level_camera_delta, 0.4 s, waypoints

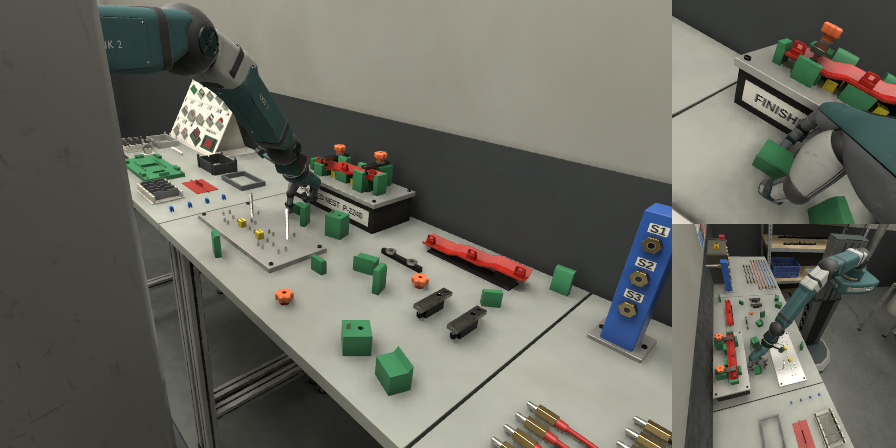R -84 437 1066, -23 95 22, 73 1 69, 29, tips 15 16 124, 15 76 125, 6 43 74. Base. Camera 445, 1 42 91, 100 -3 0

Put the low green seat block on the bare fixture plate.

R505498503504511507501t500500500i500501500m500500500 B500500500
